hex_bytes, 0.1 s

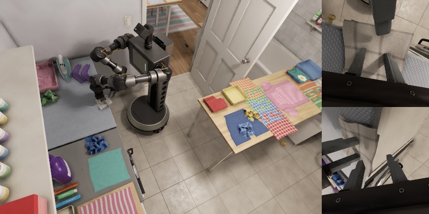R -329 1374 1019, -36 74 -57, 40 67 63, 46. L -385 1381 968, 15 99 8, 54 -1 -84, 38. Base. Camera 2238, 8 83 56, 100 -9 0

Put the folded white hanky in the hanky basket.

80D805840871805810960800800800800800800A7D800800800
